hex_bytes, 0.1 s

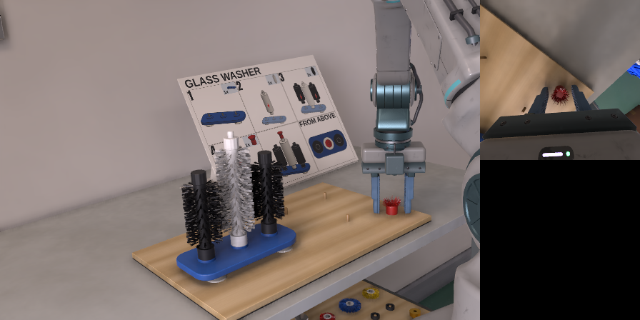R 261 408 960, 0 100 0, 99 0 -16, 46. Camera 434, -2 29 96, 100 7 0

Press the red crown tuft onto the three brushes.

80080080080080080094E
